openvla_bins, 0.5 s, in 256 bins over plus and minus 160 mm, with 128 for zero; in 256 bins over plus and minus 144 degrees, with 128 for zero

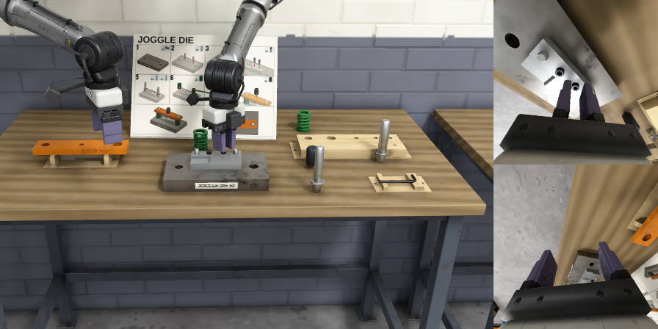R -301 -73 1179, -2 89 45, -49 -40 78, 70. L -57 -51 1356, -2 90 45, 74 -29 60, 18. Base. Camera 636, 2 -90 -44

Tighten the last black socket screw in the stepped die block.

128 128 128 128 128 128 190 128 135 131 128 104 116 48 128 128 128
